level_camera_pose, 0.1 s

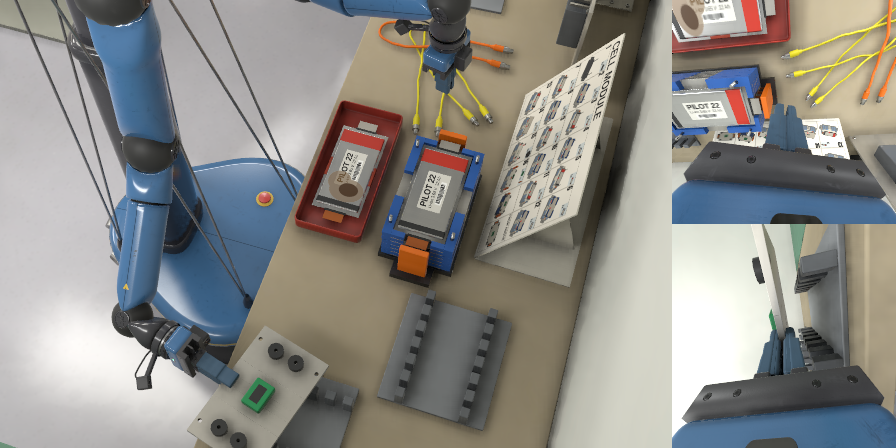R -212 1599 573, 84 -1 -55, 1 100 0, 8. L 189 1482 1131, 5 100 -3, 56 0 83, 4. Base. Camera 1677, -1 87 48, 100 2 0
R447900393584499445501600500008 L547870533505600497556500583004 B500500500

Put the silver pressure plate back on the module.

R452891392585497447503600498000 L547870533505600497556500583007
